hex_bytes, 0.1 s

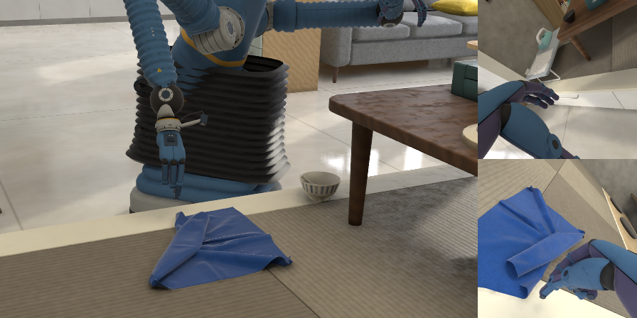R -145 664 1701, -1 100 6, 17 6 -98, 4, tips 17 29 144, 15 60 142, 6 35 80, -9 32 69. L 551 322 2448, 0 100 0, -94 0 33, 116, tips 15 27 139, 23 -111 142, 6 -111 142, -10 -112 137. Camera 749, 1 32 95, 100 -2 0

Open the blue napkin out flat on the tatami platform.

84C8208207EA8168C3F6A800800800800800800800800800800800800800800800800800800000800800800800800800800800800800800800
